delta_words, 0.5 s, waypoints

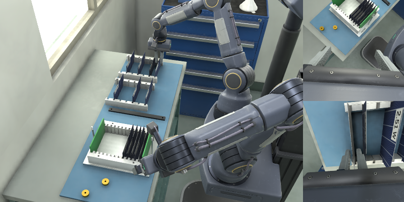R 44 980 1366, 0 100 0, -98 0 22, 15. L 11 786 569, -23 85 48, 90 0 43, 110. Base. Camera 1058, 0 68 73, 100 0 0

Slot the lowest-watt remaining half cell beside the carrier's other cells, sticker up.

R up 5 away 1 close 15 L right 0 B500500500
